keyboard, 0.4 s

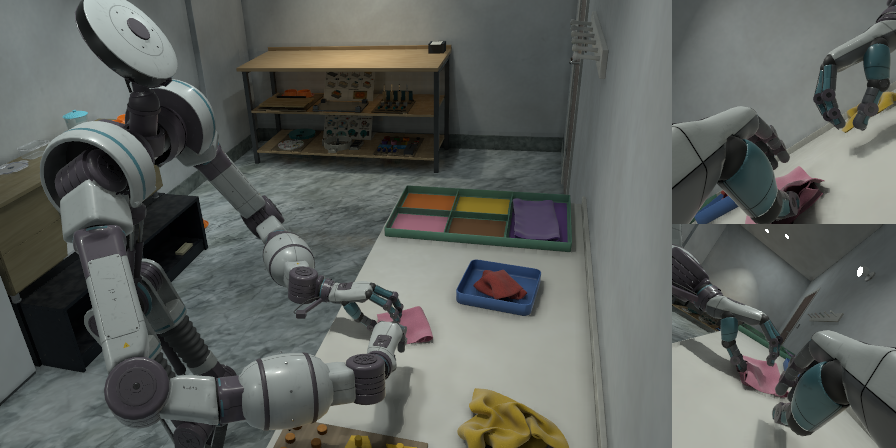R 68 962 1185, 24 81 54, 32 -59 74, 12, tips 22 42 153, 30 74 155, 6 74 154. L 64 974 1329, 68 70 -22, -66 72 21, 44, tips 21 -25 153, 30 -90 154, 6 -90 154. Base. Camera 1024, -3 45 89, 100 7 0

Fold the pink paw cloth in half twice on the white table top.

R> s1 x1 L> d2 f1 w1 j1
